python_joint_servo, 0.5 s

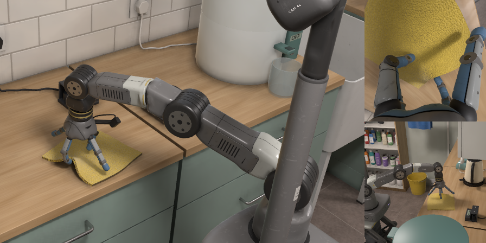R joints -25 64 33 -5 79 -75, 525 220 34, 9 -5 -99, -19 98 -6, 59, tips 0 -35 123, 95 0 110, 0 37 123, -94 0 111. Torso joints 190. Camera -547 958 986, 59 -61 -54, -67 -74 10
arm.servo_j([-0.442, 1.117, 0.581, -0.081, 1.379, -1.307])
arm.gripper.move(0.059)
arm.move_thumb(0.000, -0.035, 0.123)
arm.move_index(0.095, 0.000, 0.110)
arm.move_middle(0.000, 0.037, 0.123)
arm.move_ring(-0.094, 0.000, 0.111)
torso.move(0.190)

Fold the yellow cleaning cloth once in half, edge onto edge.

arm.servo_j([-0.449, 1.105, 0.595, -0.070, 1.362, -1.308])
arm.gripper.move(0.032)
arm.move_thumb(0.000, -0.022, 0.124)
arm.move_index(0.096, 0.000, 0.109)
arm.move_middle(0.000, 0.022, 0.123)
arm.move_ring(-0.097, 0.000, 0.109)
